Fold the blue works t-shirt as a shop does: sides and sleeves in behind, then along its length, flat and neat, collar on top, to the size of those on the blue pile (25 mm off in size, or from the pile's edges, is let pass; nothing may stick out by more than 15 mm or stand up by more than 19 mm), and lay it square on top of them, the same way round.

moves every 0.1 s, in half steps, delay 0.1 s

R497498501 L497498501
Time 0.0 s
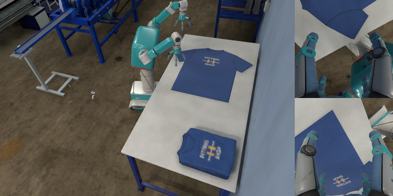C548 R527795626500600499514501599126t500427623i572500623m500572623r428500623e464776615 L553783735500600499485499401126t500573623i573500623m500427623r427500623e529764794

R497496501
R498490499
R498486499e497486503 L500498500e503494503
R497482501e494480504 Le503488508
R497478503e495478502 Le504486510
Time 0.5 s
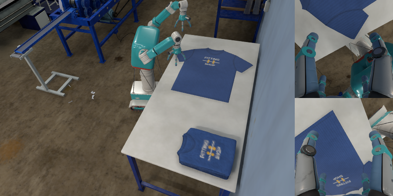C548 R527793626500600499514501599126t500427623i572500623m500572623r428500623e464775615 L553783735500600499485499401126t500573623i573500623m500427623r427500623e529764795

R497476501e497478501 Le506486511
R498472499e498476499 Le506482511
R498468499e498472499 Le505480513
R498464499e497468501 Le505478513
R497462501e497466501 Le505476513
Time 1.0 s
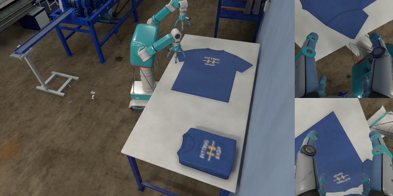C548 R527786626500600499514501599126t500427623i572500623m500572623r428500623e464768616 L553783735500600499485499401126t500573623i573500623m500427623r427500623e531759797

R497460501e497464501 Le507474514
R498458499e497460501 L497498501e507472514
R498456499e497458501 Le507472514
R497454501e499458502 Le506472511
R499454502e499460502 Le504472510
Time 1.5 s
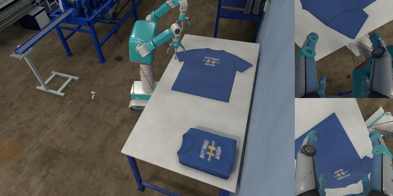C548 R527775626500600499514501599126t500427623i572500623m500572623r428500623e463757616 L553783735500600499485499401126t500573623i573500623m500427623r427500623e532752801

R500452500e501460503 Le504472510
R498452499e501460503 Le505474509
R498452499e499460502 Le505474509
R497454501e499460502 Le506472507
R499454502e499458502 Le506472507
